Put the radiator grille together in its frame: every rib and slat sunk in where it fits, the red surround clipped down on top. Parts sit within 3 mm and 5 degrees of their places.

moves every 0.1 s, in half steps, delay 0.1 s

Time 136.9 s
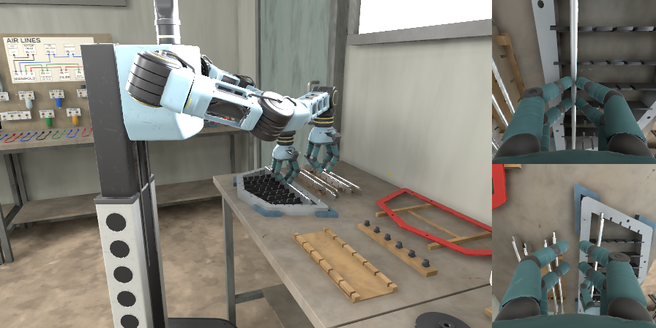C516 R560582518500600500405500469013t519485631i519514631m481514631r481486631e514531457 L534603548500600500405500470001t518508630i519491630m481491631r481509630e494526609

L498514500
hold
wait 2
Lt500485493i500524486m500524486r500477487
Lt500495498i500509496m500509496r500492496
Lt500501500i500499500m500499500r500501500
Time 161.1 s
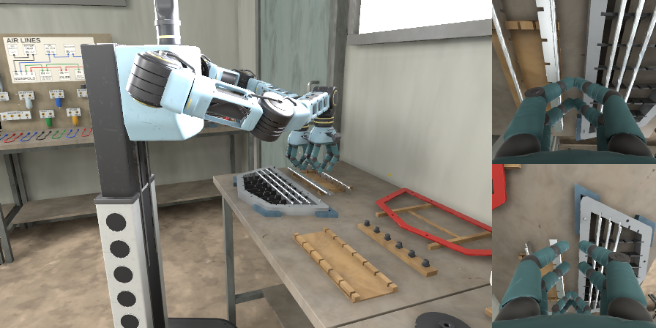C516 R560582518500600500405500469013t519485631i519514631m481514631r481486631e514531457 L546593557501600500405501469000t518506630i519493631m481493630r481506630e494520610

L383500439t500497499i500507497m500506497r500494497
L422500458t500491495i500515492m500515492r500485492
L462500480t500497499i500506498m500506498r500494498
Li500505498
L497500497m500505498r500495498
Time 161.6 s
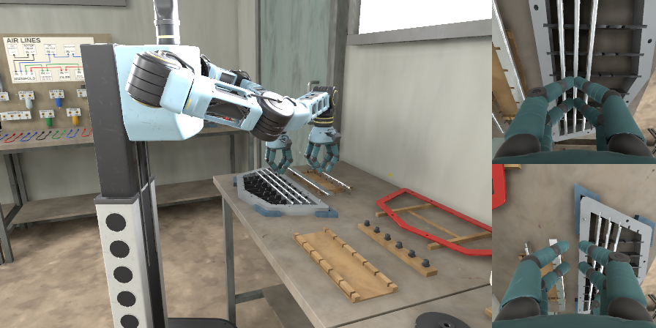C516 R560582518500600500405500469013t519485631i519514631m481514631r481486631e514531457 L529593548501600500405501469000t518506631i519494631m481494631r481506631e490521612

hold
L498498500r500495498
L517498508t500500499i500502498m500502498r500498498
L541500518t500504499i500496499m500496499r500504499
L571500531t500508500i500492500m500492500r500508500
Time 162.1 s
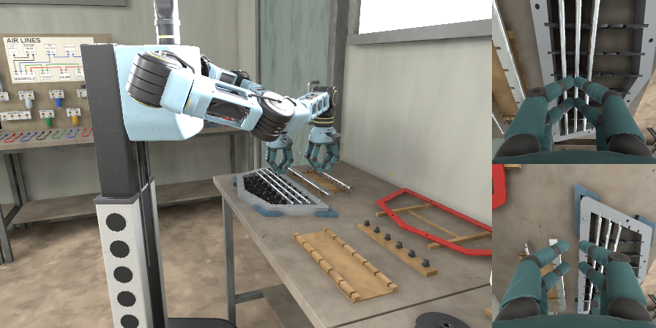C516 R560582518500600500405500469013t519485631i519514631m481514631r481486631e514531457 L530593549500600500405500469000t518507631i519493631m481493631r481507631e490521612

L593502543i500492500m500492500r500508500
L607500550t500505501
L613500552r500503500
L615500552
L613500552t500499500m500500501r500500501
